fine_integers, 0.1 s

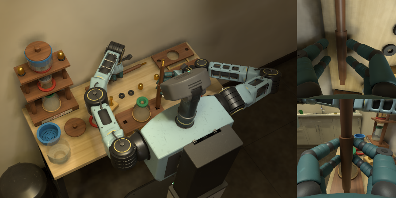R 342 -95 195, -3 100 -1, 100 3 0, 17, tips 18 -17 130, 19 17 131, -19 17 131, -19 -17 130. L 595 9 46, 12 1 -99, -99 -3 -12, 30, tips 18 7 131, 19 -40 131, -19 -40 131, -19 6 130. Camera -500 546 1671, 46 -32 -83, -50 -87 6
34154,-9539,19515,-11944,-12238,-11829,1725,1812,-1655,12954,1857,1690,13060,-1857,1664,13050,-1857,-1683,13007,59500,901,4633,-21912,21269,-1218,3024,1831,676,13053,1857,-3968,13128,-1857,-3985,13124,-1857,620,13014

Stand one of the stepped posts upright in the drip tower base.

34001,-9521,18558,-12268,-12108,-12194,244,1816,562,11944,1857,-2091,10621,-1857,-2133,10551,-1857,1923,10849,59415,804,1667,-21903,21267,-1241,3062,1833,670,13055,1857,-4006,13128,-1857,-4022,13124,-1857,586,13001
